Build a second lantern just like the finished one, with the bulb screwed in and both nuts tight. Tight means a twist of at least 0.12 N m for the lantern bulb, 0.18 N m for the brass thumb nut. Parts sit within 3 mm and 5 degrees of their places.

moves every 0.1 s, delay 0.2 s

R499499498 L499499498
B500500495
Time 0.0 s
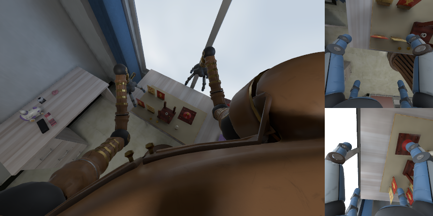C564 R579701412500600500406500465195t500390679i609500679m500609679r391500679e592659312 L434703374500600500594500535195t500610679i610500679m500390679r390500679e439665274

B500500481
B500500464
R502499499 L502499499 B500500450
B500500441
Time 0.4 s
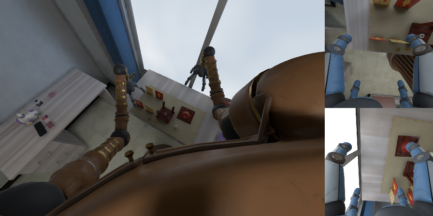C564 R579701412500600499406500465195t500390679i609500679m500609679r391500679e591659313 L435703374500600500594500535195t500610679i610500679m500390679r390500679e439665273

B500500438
B500500442
B500500452
B500500466
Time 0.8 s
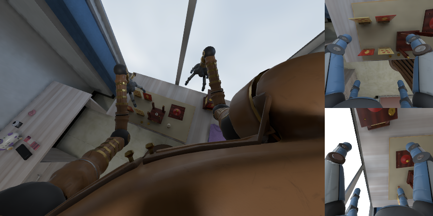C564 R579701412500600499406500465195t500390679i609500679m500609679r391500679e589659314 L435703374500600500594500535195t500610679i610500679m500390679r390500679e438665273

B500500483
hold
hold
hold
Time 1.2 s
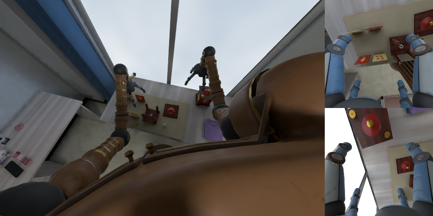C564 R579701412500600500406499465195t500390679i609500679m500609679r391500679e591659312 L434703374499600500594501535195t500610679i610500679m500390679r390500679e439665275

hold
hold
hold
hold
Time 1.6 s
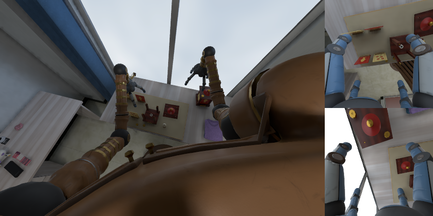C564 R579701412500600499406500465195t500390679i609500679m500609679r391500679e592659312 L435703374500600500594500535195t500610679i610500679m500390679r390500679e439665274

hold
B500500497
B500500486
B500500469
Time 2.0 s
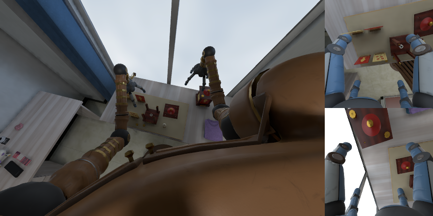C564 R579701412500600499406500465195t500390679i609500679m500609679r391500679e592659312 L435703374500600500594500535195t500610679i610500679m500390679r390500679e439665274

B500500453
B500500443
B500500439
B500500440
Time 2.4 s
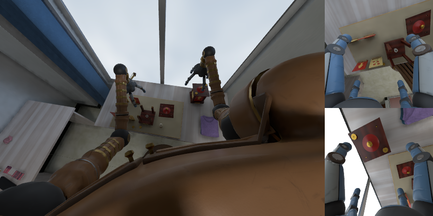C564 R580701412500600499406500465195t500390679i609500679m500609679r391500679e590659314 L435703374500600500594500535195t500610679i610500679m500390679r390500679e439665273

B500500448
B500500461
B500500478
hold
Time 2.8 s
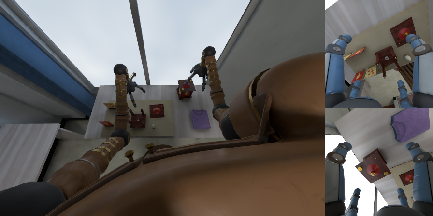C564 R579701412500600500406499465195t500390679i609500679m500609679r391500679e590659313 L434703374499600500594501535195t500610679i610500679m500390679r390500679e438665273

hold
hold
hold
hold
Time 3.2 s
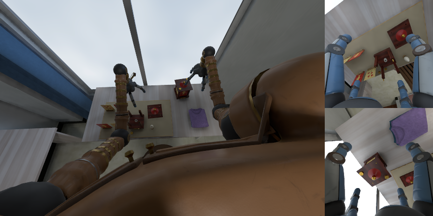C564 R579701412500600500406500465195t500390679i609500679m500609679r391500679e592659312 L434703374500600500594500535195t500610679i610500679m500390679r390500679e439665274

hold
Ri506500498r494500498
Ri516500493r484500493
Ri524500488r476500488
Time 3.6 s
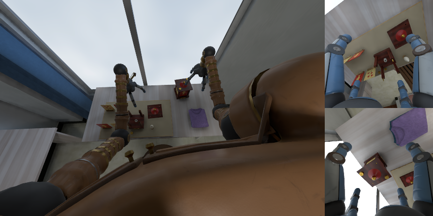C564 R579701412500600499406500465195t500390679i610500679m500609679r390500679e591659312 L435703374500600500594500535195t500610679i610500679m500390679r390500679e439665274

Ri529500482r471500482
Ri519500487r481500487
Ri514500489r486500489
hold
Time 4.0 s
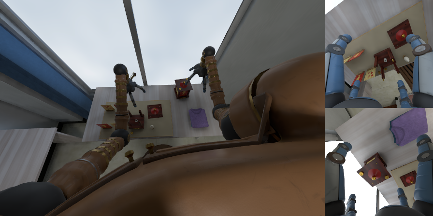C564 R579701412500600499406500465195t500390679i640500663m500609679r360500663e592659312 L435703374500600500594500535195t500610679i610500679m500390679r390500679e439665274

Ri504500497r496500497
hold
Li506500498r494500498
Li516500493r484500493
Li526500486r474500486
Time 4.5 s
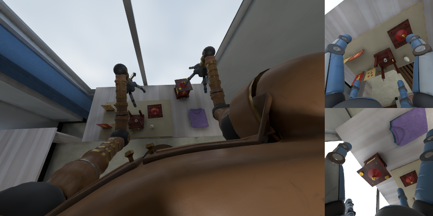C564 R579701412500600499406500465195t500390679i646500657m500609679r354500657e592659312 L435703374500600500594500535195t500610679i611500679m500390679r389500679e439665274

Li528500482r472500482
Li519500487r481500487
Li513500490r487500490
Li506500496r494500496
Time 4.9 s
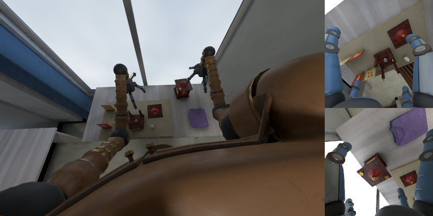C564 R579701412500600499406500465195t500390679i646500657m500609679r354500657e592659312 L435703374500600500594500535195t500610679i640500662m500390679r360500662e439665274

hold
R498499498t500503500m500497500 L498499498t500497500m500503500
R495499495t500509500m500492500 L496500496500499500500t500492500m500509500
R491499491500501500500t500512500m500488500 L494500494500497500500t500488500m500512500
R488501488t500511500m500489500 L491500492500496500500t500489500m500511500
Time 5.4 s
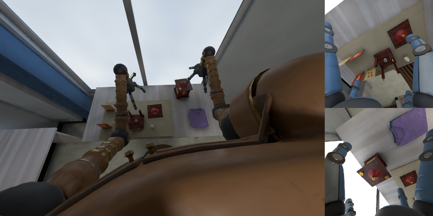C564 R579701412500600499406500465195t500392679i646500657m500608679r354500657e591660312 L434703374500600500594500535195t500608679i646500658m500392679r354500658e439665274

R486502487500501500500t500507500m500489500 L490500491500496500500t500492500m500511500
R485500485500501500500t500505500m500489500 L489500491500495500500t500495500m500511500
R483499484500501500500t500505500m500489500 L488499490500494500500t500495500m500511500
R482499484500501500500t500506500m500489500 L487499490500494500500t500494500m500511500e510501497
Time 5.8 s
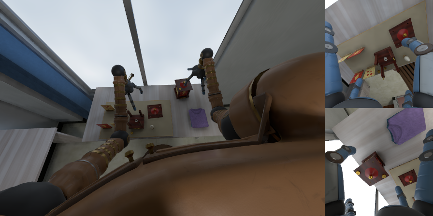C564 R574702408500600500406500466171t500405679i646500657m500595679r354500657e589662309 L431703371500600500592500540171t500595679i646500658m500405679r354500658e438666272

R482499484500501500500t500507500m500489500 L487500491500495500500t500493500m500511500e519500499
R482499482500502500500t500508500m500489500e496505492 L488500491500495500500t500492500m500511500e518500500
R480500479t500508500m500489500e505502491 L485501489500493501500t500492500m500512500e513500499
R478500477499502500500t500508500m500489500e510500491 L483501488500492501500t500492500m500512500e509500498
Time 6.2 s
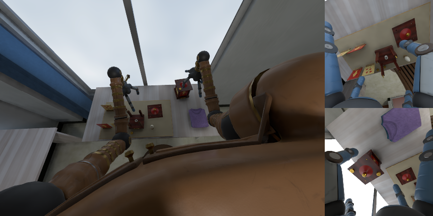C564 R567702402500600500405500468150t500412679i646500657m500581679r354500657e584666304 L426703368500600500588500548150t500588679i646500658m500419679r354500658e442667270

R477500476499502500500t500508500m500488500e509500492 L482501488500492500500t500492500m500512500e506500499
R476501477499502500500t500508500m500488500e508501492 L481500487500492500500t500492500m500512500e506500500
R474502477t500508500m500488500e506501493 L481500486500492501500t500492500m500512500e508500500
R474502476499502501500t500508500m500488500e505501492 L481500486500492501500t500492500m500512500e508499499
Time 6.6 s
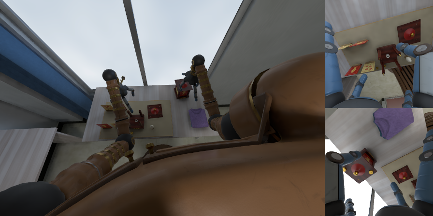C564 R556702392500600500404500472124t500423679i646500657m500566679r354500657e587668297 L418704363500600500581500559123t500577679i646500658m500434679r354500658e447668268

R474501474t500511500m500487500e505501492 L481501486500491500500t500489500m500512500e505499500
R473501473499502500500t500512500m500487500e505500493 L480501485500491500500t500488500m500513500e502500499
R472502474499503500500t500512500m500487500e503501495 L479501484499491500500t500488500m500513500e500501499
R471502473t500513500m500487500e502501495 L479501484499490501500t500487500m500513500e498501498
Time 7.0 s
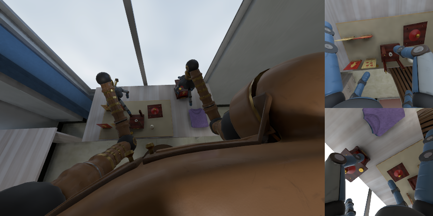C564 R545703381500600500403500474098t500435679i646500657m500552679r354500657e588669292 L409704357500600500572499569098t500565679i646500658m500448679r354500658e449669266

R470501471499502501500t500513500m500494500e503500495 L479503485500490501500t500487500m500513500e496502497
R471500471500503500500t500513499m500494499e502500496 L479503485500491500500t500487500m500513500
R472501473500502500500t500513500m500496500e499501498 L479503484500491500500t500487500m500513500
R472503474499502500500t500503500m500497499e502499502 L479502484500490500500t500487499m500513499
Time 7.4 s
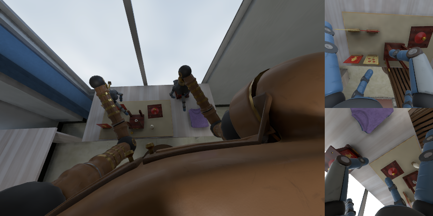C564 R532704370500600500402500478069t500451679i646500657m500540679r354500657e589669289 L401705351500600500562500579066t500549679i646500658m500463679r354500658e448670264

R471504473499502501500t500509497i498500502m500483494r502500502e508495508 L478502484500490500500t500487499m500507499
R471505473499502501500t500503500i499500500m500499500r501500500e511492513 L478503484500490500500t500487500m500506500
R471507474499502501500t500504500e509492517 L478505483500490501500t500489500m500503500
R471508475499502500500t500502502i501500499r499500499e507491519 L480505484500491501500t500499500m500503499
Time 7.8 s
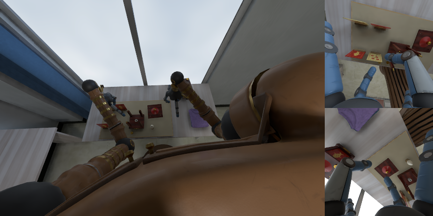C564 R522706360500600501402500482056t500459679i646500658m500534678r354500658e592669290 L393706345500600500551500586040t500535679i646500658m500476679r354500658e446671263

R471509476499502500500t500501500i505500496r495500496e505490521 L481505485500491500500t500491495i498500502m500516492r502500502
R472510476500502501500t500501500i505500496r495500496e504490522 L481506486500491500500t500497500i500500499m500500499r500500499
R473511477500502501500e502491523 L480508487500491500500t500494498i499500500m500507497r501500500
R475511478499502501500e499490525 L481508487500491500500t500487493i497500503m500517489r503500503
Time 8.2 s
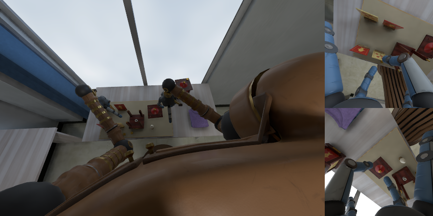C564 R509710349501600500401501485052t500464679i643500661m500535679r357500661e595665297 L383709339500600500537500593026t500526678i646500658m500481677r354500658e444672260

R476512479499502501500e495493521 L484509487500491500500t500478486i495500504m500530478r505500504
R477514481500502501500 L485510488500492500500t500484490i493500505m500523484r507500505
R477514482500502501500 L485510488500492500500t500513508i496500503m500481511r504500503
R478514483 L485510489500492501500t500514507i508500493m500481511r492500493
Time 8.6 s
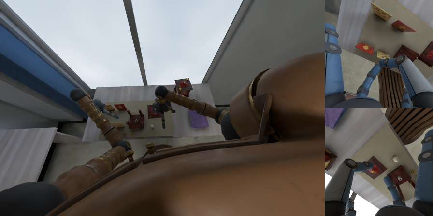C564 R498715340501600500401501489052t500464679i645500659m500535679r355500659e595661307 L375713333500600500524500597000t500512671i640500663m500497668r360500663e442672259

R480515483500501500500 L485511489500493501500t500510506m500480510
R481514484500502501500 L486510490500493500500t500501501m500490504
R481513486500502501500 L487509491500493500500
R481512487 L488508492501494501500t500497500m500500501
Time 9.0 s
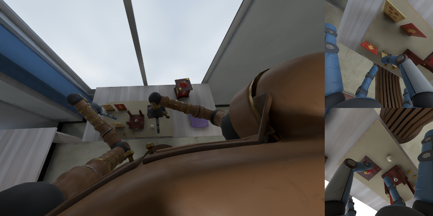C564 R487722332500600500400500491052t500464679i645500659m500535679r355500659e586665305 L368718329500600499511501599024t500524678i644500659m500480678r356500659e440673258

R483511488500501500500 L489507492501495501500t500499500
R486510489501502500500 L491506493500495500500t500500501
R488510489e488506491 L493505494500495500500t500501500
R490509490500501501500 L494505495500496500500
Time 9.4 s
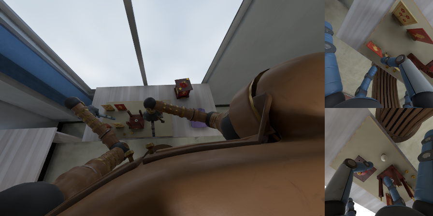C564 R479728326500600499400500494052t500464679i645500659m500535679r355500659e579668303 L363722325500600500502500600023t500521679i645500658m500478679r355500658e439673258

R491508491 L495504496500497500500
R495505495 L497502497500498501500
R498501498
hold
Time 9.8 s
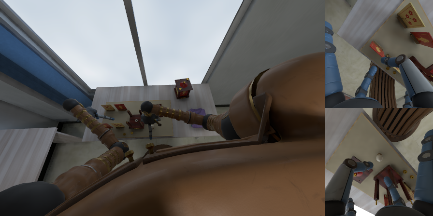C564 R475732323500600500400500495052t500464679i645500659m500535679r355500659e576670300 L360724324501600500496500600024t500522679i645500658m500479679r355500658e439673258

hold
hold
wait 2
R501499499 L501499499
hold
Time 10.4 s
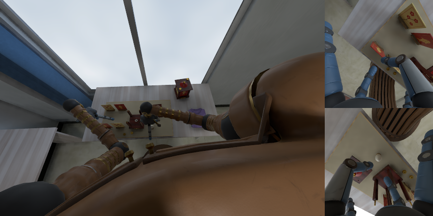C564 R474732323500600500400500495052t500464679i645500659m500535679r355500659e576670300 L360725324500600500496500600024t500522679i645500658m500479679r355500658e439673257

hold
R501504499
R502510499
R502515500
R501518501
R501520500
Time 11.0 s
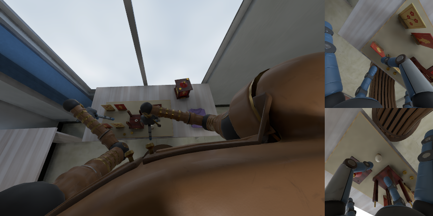C564 R475735323500600500400500495052t500464679i645500659m500535679r355500659e577670301 L360725324500600500496500600024t500522679i645500658m500479679r355500658e439673257

R502522500
R502523500501501500500
R502523499e498503495
R502524498500500500500
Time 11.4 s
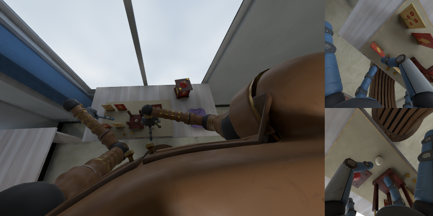C564 R475745323500600500400500495052t500464679i645500659m500535679r355500659e577670300 L360725324500600500496500600024t500522679i645500658m500479679r355500658e439673257

R501524499
R501524500
R501523501
R501520501 L501499499
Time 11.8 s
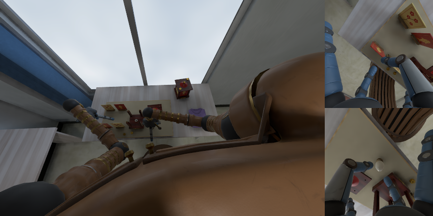C564 R476754323501600500400501496052t500464679i645500659m500535679r355500659e576671299 L360724324500600500496500600024t500522679i645500658m500479679r355500658e439673257

R501518500
R501515499
R501511499e496502495
R501506499
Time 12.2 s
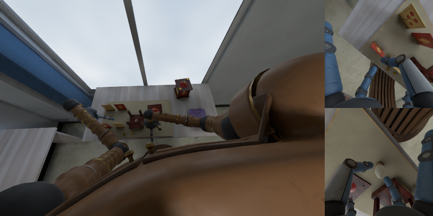C564 R476764324501600500400501496052t500464679i645500659m500535679r355500659e574671298 L360724324500600500496500600024t500522679i645500658m500479679r355500658e439673257

hold
hold
hold
R499499498t500505500m500495500
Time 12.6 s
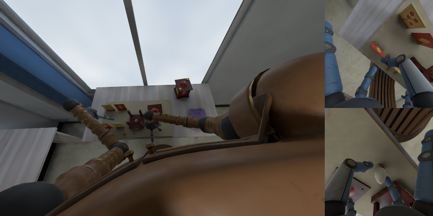C564 R476768324500600500400500496052t500464679i645500659m500535679r355500659e573672297 L360724324500600500496500600024t500522679i645500658m500479679r355500658e439673257

R498498496500500501500
R498498497t500505500m500495500
Rt500505500m500494500
Rt500505500m500495500
Rt500505500m500494500
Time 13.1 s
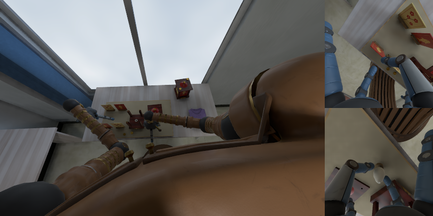C564 R475767323500600500400500496043t500469679i645500659m500531679r355500659e573672297 L360724324500600500496500600024t500522679i645500658m500479679r355500658e439673257

Rt500505500m500494500
Rt500505500m500494500
Rt500502499m500496498
Rt500504497i499500501m500491495r501500501
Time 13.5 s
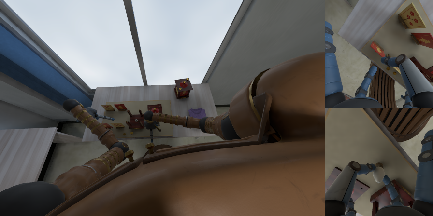C564 R475767323500600500400500496032t500474679i645500659m500526680r355500659e573672297 L360724324500600500496500600024t500522679i645500658m500479679r355500658e439673257

Rt500508495i495500504m500486492r505500504
Rt500509495i491500507r509500507
Rt500510495i491500507r509500507
Ri492500506m500487494r508500506
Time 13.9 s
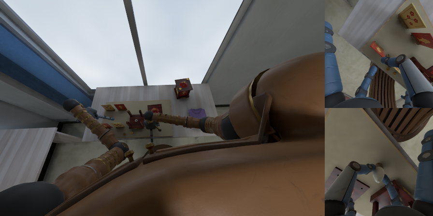C564 R475767323500600500400500496029t500475679i641500662m500524679r359500662e573672297 L360724324500600500496500600024t500522679i645500658m500479679r355500658e439673257

Rt500509496i492500505r508500505
R500496499i492500505r508500505
R500492499i492500505r508500505
R501489500i492500505r508500505
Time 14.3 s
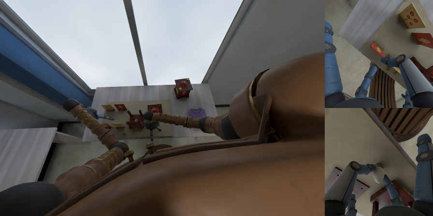C564 R475767323500600500400500496029t500475678i632500668m500524679r368500668e573672297 L360724324500600500496500600024t500522679i645500658m500479679r355500658e439673257

R501487500i492500504r508500504
R501485499
R501484499
R501482500i496500502r504500502
